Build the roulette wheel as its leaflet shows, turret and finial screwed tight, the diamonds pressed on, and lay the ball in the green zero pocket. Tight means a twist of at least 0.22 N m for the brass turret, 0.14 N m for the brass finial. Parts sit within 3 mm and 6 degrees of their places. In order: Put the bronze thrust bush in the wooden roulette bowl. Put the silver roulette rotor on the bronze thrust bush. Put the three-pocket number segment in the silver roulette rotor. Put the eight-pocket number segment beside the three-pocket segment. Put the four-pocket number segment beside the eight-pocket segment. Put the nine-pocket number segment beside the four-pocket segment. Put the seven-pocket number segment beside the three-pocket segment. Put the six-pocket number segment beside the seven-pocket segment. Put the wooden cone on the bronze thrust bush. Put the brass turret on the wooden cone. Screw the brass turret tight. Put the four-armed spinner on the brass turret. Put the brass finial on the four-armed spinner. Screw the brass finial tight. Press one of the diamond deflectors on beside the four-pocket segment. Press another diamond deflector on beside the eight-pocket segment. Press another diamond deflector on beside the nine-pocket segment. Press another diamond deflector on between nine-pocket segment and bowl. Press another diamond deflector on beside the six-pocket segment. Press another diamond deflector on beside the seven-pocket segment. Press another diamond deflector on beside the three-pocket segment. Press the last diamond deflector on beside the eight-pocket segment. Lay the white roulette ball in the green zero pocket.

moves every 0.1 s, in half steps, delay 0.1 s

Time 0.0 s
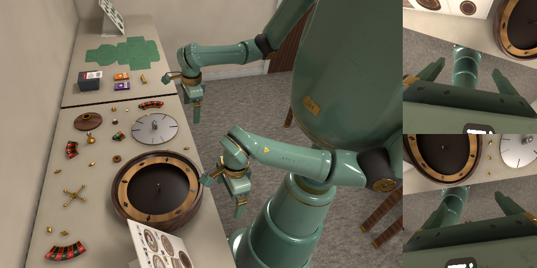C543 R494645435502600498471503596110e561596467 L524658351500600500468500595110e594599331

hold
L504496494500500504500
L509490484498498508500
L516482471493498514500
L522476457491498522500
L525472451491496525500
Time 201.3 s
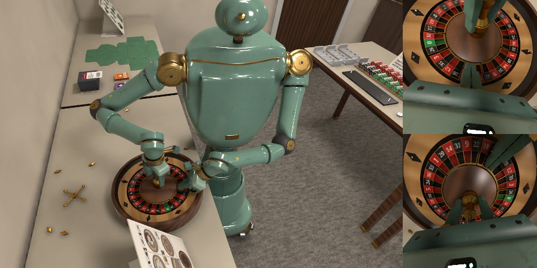C543 R466705402497600501558503418037e409656448 L485716401434575502503500600000e588679428

R500498500500592500500e498494498
R500500500500594500500
R500500500500594500500
R500500502500592500500e498494498
R500500502500592500500
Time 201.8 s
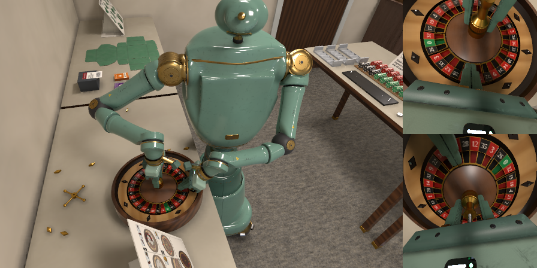C543 R466705400499600503474503403037e409654447 L485716401434575502503500600000e588679428

R500500502500594500500
R500500502500594500500e498496498
R500500502500594500500
R500500502500592500500
R500500502500592500500e498496500
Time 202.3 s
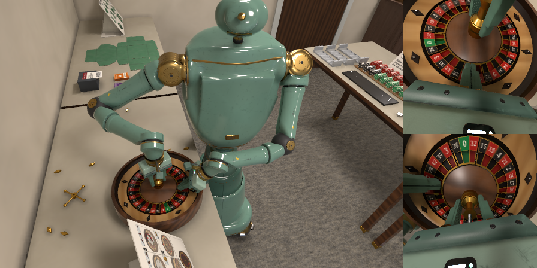C543 R465705399501600503413503450037e408652447 L485716401434575502503500600000e588679428

R500500502500592500500
R500500502500594500500
R500500502500594500500e498498500
R500500502500592500500
R500500502500592500500
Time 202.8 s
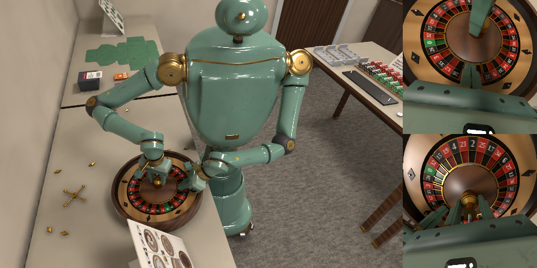C543 R463705399503600500410503543037e407651446 L485716401434575502503500600000e588679428

R502500502500588500500
R502500502500574500500
R502500502500552500500e500502502
R502500502500526500500
hold
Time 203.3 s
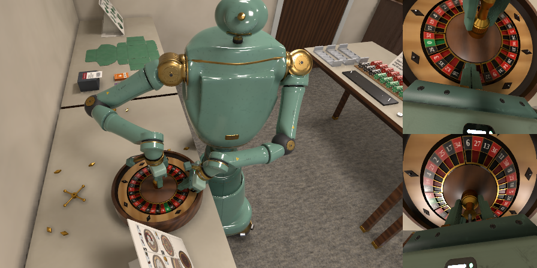C543 R462705400503600498460503592037e407650446 L485716401434575502503500600000e588679428

hold
hold
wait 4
R502500502500500500515
R502500502500500500510
R500498500
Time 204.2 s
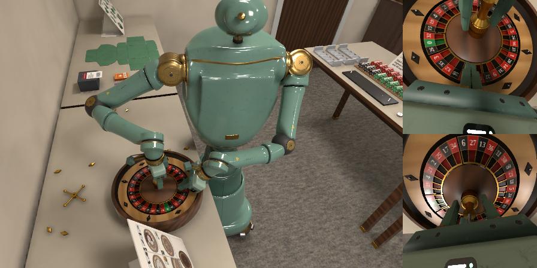C543 R462705401503600498463503593052e407650446 L485716401434575502503500600000e588679428

R500498500
R500498500500498500500
R500500500500480500500
R500500500500454500505
R500498502500428500500
R502498502500408500500e502506504
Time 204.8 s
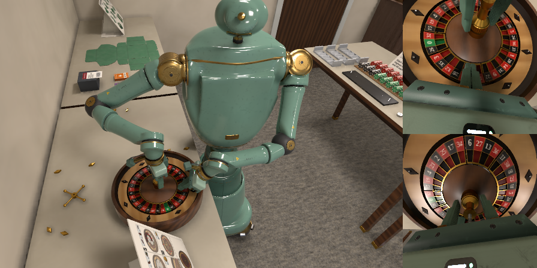C543 R462705400503600499448503586047e407650446 L485716401434575502503500600000e588679428

R500500500500396500500
R500500500500394500500
R500498500500394500500e502508502
R500498500500394500500
R500500502500394500500
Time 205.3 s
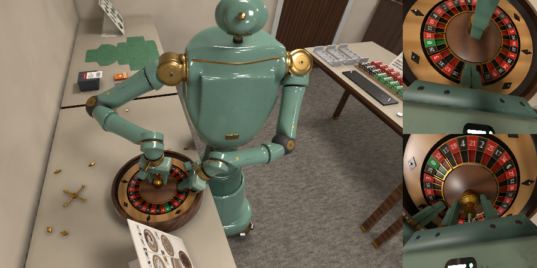C543 R463705399503600501402503519047e408651447 L485716401434575502503500600000e588679428

R500500500500394500500e504508504
R500500500500394500500
R500500502500392500500
R500500502500394500500e504510502
R500500500500394500500
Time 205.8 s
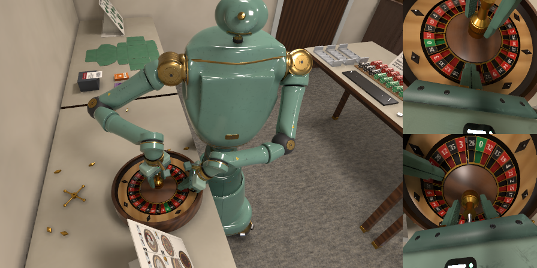C543 R466705400501600504439503421047e408653447 L485716401434575502503500600000e588679428

R500498500498394500500
R502498500498394500500e504510504
R502500502500394502500
R500500502500394502500e506512504
R500498500500394500500
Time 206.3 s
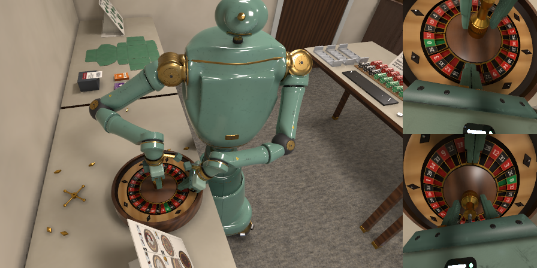C543 R466705402497600502533503406047e409656448 L485716401434575502503500600000e588679428

R500500500500394500500e504510506
R500500500500392500500
R500500500500394500500e506510506
R500498500500394500500
R500500502500394500500e506512506
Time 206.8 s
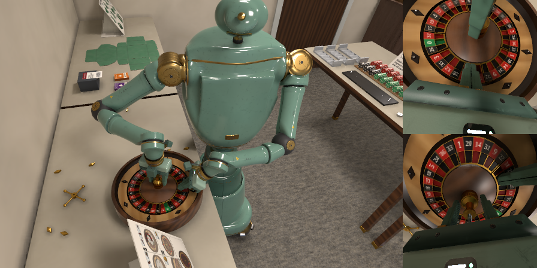C543 R465705403497600499597503477047e410658449 L485716401434575502503500600000e588679428

R500500500500394500500
R500498500500394500500e506514506
R500498500500394500500
R502500502500396500500
R502500502500406500500e508512508
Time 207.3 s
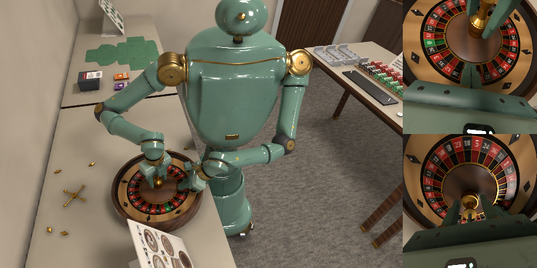C543 R463705403499600497572503569047e412661450 L485716401434575502503500600000e588679428

R500500500500424498500
R500500500500452500500
hold
hold
R500498500500500500495
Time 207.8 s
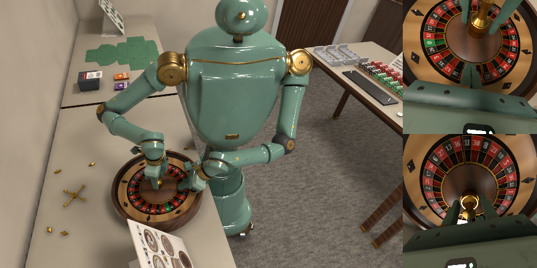C543 R462705402501600497523503597047e413663452 L485716401434575502503500600000e588679428

hold
R500500502500500500495
hold
R500500500500500500495
hold
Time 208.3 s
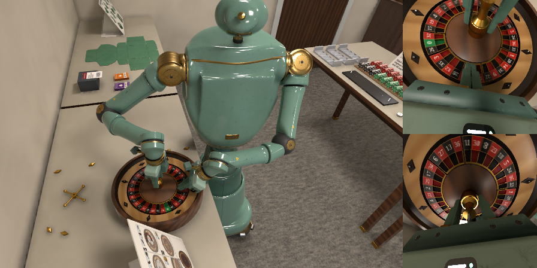C543 R462705402501600497522503597039e413663452 L485716401434575502503500600000e588679428

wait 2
R500500502500500500495
hold
R500500502500502500500
R500498500500518500500
R500498500500540500500e498500500
R500498502500564500500
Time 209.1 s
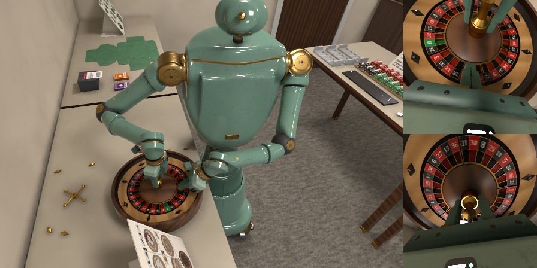C543 R462705402501600497532503595037e413662451 L485716401434575502503500600000e588679428

R500498502500582500500
R500498502500590500500e494490496
R500498502500592500500
R500498502500592500500
R500498502500594500500e496492496
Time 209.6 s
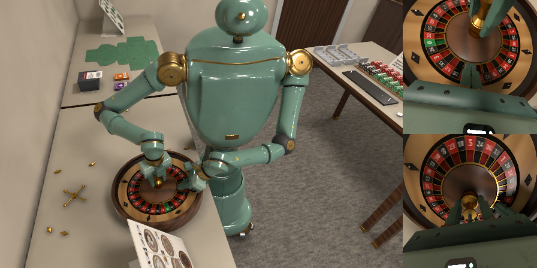C543 R463705403498600497589503545037e412660450 L485716401434575502503500600000e588679428

R500498502500594500500
R502498502500594500500
R502498502500594500500e496492494
R500498502500594500500
R500498502500592500500
